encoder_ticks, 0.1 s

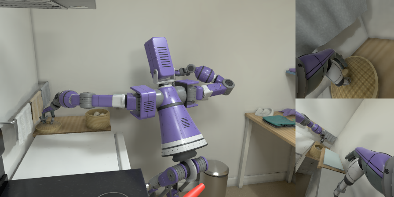R joints -63 76 128 140 126 -46 -8, 353 -198 294, 31 35 -88, 59 66 47, 96, tips 15 -12 123, 21 106 124, 4 106 125, -13 107 122. L joints 124 63 -107 50 -112 49 -128, 600 639 50, 6 7 -100, -62 -78 -9, 36, tips 15 -21 124, 24 -72 125, 6 -73 126, -10 -40 66. Torso joints 370. Base. Camera -1124 892 724, 81 -51 -29, -53 -85 2
1328,2914,3505,3640,3483,1525,1954,96,15,-12,123,21,106,124,4,106,125,-13,107,122,3454,2765,827,2620,774,2601,596,36,15,-21,124,24,-72,125,6,-73,126,-10,-40,66,370,0,0,2048

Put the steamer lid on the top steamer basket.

1328,2915,3505,3640,3482,1525,1954,96,15,-12,123,21,106,124,4,106,125,-13,107,122,3454,2762,825,2619,771,2605,598,27,15,-30,123,24,-68,125,6,-69,124,-10,-40,65,370,0,0,2048
